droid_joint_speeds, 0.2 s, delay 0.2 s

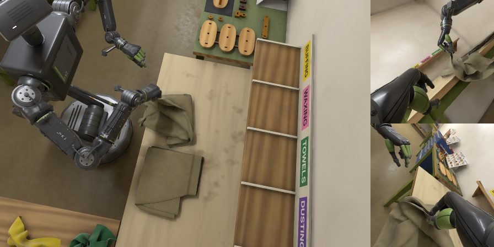R joints 69 33 -74 109 62 -58 2, 472 -2 902, 21 1 -98, 35 93 9, 0, tips 15 40 125, 16 53 126, 6 45 62, -10 43 56, -22 42 51. L joints 9 78 -71 127 -88 -48 132, 357 213 829, 70 -31 -64, -56 32 -76, 16, tips 15 -25 124, 16 -69 126, 6 -44 74, -10 -40 66, -21 -39 60. Torso joints 380. Base. Camera 651 -554 2102, 0 35 -94, 98 18 7

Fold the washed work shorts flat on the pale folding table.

[-0.28, 0.40, 0.00, 0.52, -0.52, 0.05, 0.33, 1.00, 0.000, 0.000, 0.000, 0.000, 0.000, 0.000, 0.000, 0.000, 0.000, 0.000, 0.000, 0.000, 0.000, 0.000, 0.000, 0.00, 0.00, 0.00, 0.00, 0.00, 0.00, 0.00, 0.83, 0.000, 0.000, 0.000, 0.000, 0.000, 0.000, 0.000, 0.000, 0.000, 0.000, 0.000, 0.000, 0.000, 0.000, 0.000, 0.000, 0.000, 0.000, 0.00]
